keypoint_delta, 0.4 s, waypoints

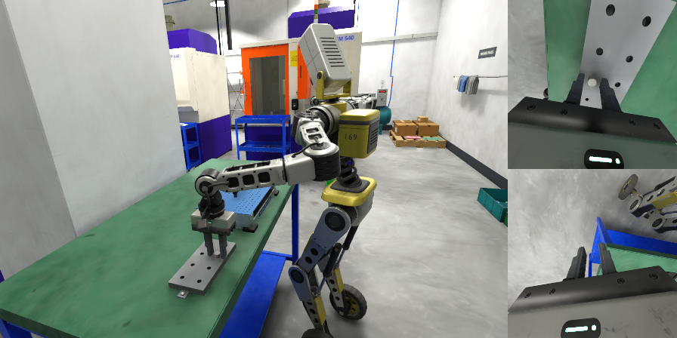R 348 331 1549, 0 100 0, 9 0 -100, 24. L -127 446 621, 0 100 0, -94 0 33, 30. Base. Camera 478, -2 32 95, 100 5 0

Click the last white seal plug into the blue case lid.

R500500500 L500501500528500491472500510 B500500500
